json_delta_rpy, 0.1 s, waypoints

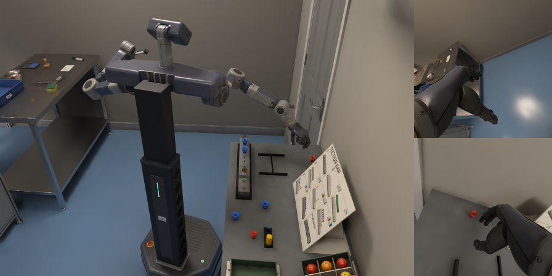R 338 -609 956, 0 0 -100, -13 -99 0, 44, tips 15 17 124, 24 76 126, 6 76 126, -10 40 66, -21 39 60. L 426 450 1184, 0 -1 -100, -82 -57 0, 96, tips 15 12 123, 21 -106 124, 4 -106 125, -13 -107 122, -28 -104 102. Base. Camera -1230 -694 2023, 77 31 -56, 36 -93 -2

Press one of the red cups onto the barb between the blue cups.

{"right": {"position": {"x": 8.6, "y": -66.9, "z": -24.6}, "rotation": {"roll": 0.1, "pitch": 0.0, "yaw": 2.1}, "thumb": {"thumb_x": -0.1, "thumb_y": -0.8, "thumb_z": 0.0}, "index": {"index_x": 0.5, "index_y": 0.5, "index_z": 0.0}, "middle": {"middle_x": 0.0, "middle_y": 0.6, "middle_z": 0.0}, "little": {"little_x": 0.3, "little_y": 0.0, "little_z": 0.1}}, "left": {"position": {"x": -0.1, "y": 0.3, "z": -0.1}}, "base": {"forward": -0.4, "left": 0.0, "turn_left": 0.0}}
